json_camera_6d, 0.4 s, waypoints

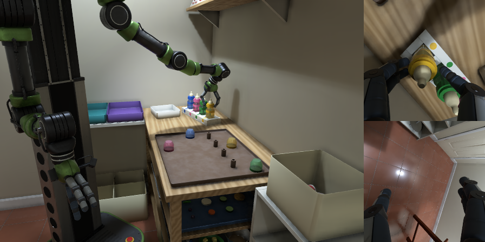R -268 239 666, 46 86 -24, 50 -47 -73, 126, tips 0 -75 146, 12 74 147, -12 74 147. L 185 -111 1629, -1 95 32, -93 -12 33, 58, tips 0 38 145, 12 -37 147, -12 -37 147. Base. Camera 1350, 0 -95 -32
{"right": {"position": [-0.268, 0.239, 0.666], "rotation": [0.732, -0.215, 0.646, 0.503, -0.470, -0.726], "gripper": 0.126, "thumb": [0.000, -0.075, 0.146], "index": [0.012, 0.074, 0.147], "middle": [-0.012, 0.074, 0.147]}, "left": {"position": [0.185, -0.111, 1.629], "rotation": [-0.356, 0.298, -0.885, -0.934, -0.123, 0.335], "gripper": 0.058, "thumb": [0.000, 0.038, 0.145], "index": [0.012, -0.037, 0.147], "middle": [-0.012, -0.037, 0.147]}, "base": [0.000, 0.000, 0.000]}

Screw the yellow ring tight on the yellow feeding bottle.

{"right": {"position": [-0.268, 0.239, 0.666], "rotation": [0.732, -0.215, 0.646, 0.503, -0.470, -0.726], "gripper": 0.126, "thumb": [0.000, -0.075, 0.146], "index": [0.012, 0.074, 0.147], "middle": [-0.012, 0.074, 0.147]}, "left": {"position": [0.185, -0.111, 1.629], "rotation": [-0.453, 0.284, -0.845, -0.891, -0.152, 0.427], "gripper": 0.043, "thumb": [0.000, 0.031, 0.145], "index": [0.012, -0.029, 0.147], "middle": [-0.012, -0.029, 0.147]}, "base": [0.000, 0.000, 0.000]}
